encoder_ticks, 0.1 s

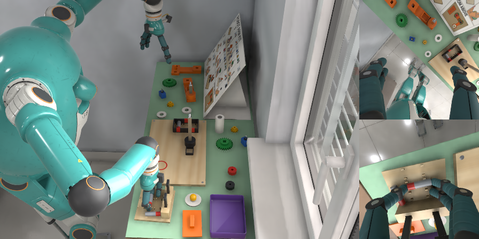R joints 64 75 -71 126 67 -72 -1, 355 -257 25, 0 1 -100, 33 94 1, 45, tips 0 -32 145, 12 32 147, -12 29 146. L joints 86 86 -52 124 -78 95 8, 397 270 261, 0 0 -100, 60 -80 0, 126, tips 0 75 145, 12 -74 147, -12 -74 147. Torso joints 437. Base. Camera 414 -1147 1114, 3 76 -65, 100 -7 -3
2780,2906,1238,3482,2811,1233,2032,45,0,-32,145,12,32,147,-12,29,146,3024,3022,1460,3460,1156,3128,2134,126,0,75,145,12,-74,147,-12,-74,147,437,0,0,2048

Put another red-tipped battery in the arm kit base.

2781,2906,1239,3482,2811,1232,2033,27,0,-24,144,12,25,146,-12,25,146,3025,3022,1460,3459,1156,3128,2134,126,0,75,145,12,-74,147,-12,-74,147,437,0,0,2048
